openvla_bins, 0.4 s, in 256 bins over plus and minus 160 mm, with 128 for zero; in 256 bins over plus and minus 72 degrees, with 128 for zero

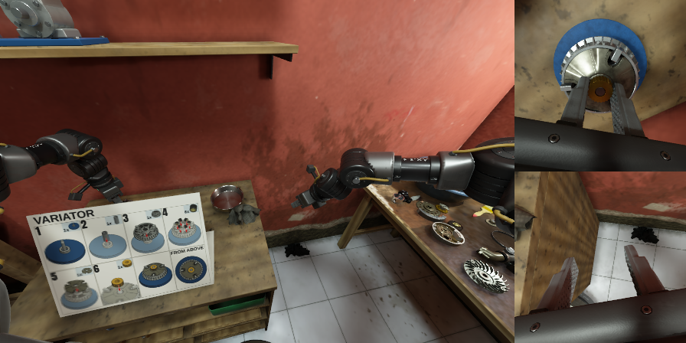R 171 120 678, -26 40 88, 86 -32 40, 55. L -559 136 699, 0 78 63, -82 -36 44, 26. Base. Camera 622, 0 -78 -63

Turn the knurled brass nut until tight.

128 128 128 128 128 128 128 128 128 128 128 128 128 116 128 128 128
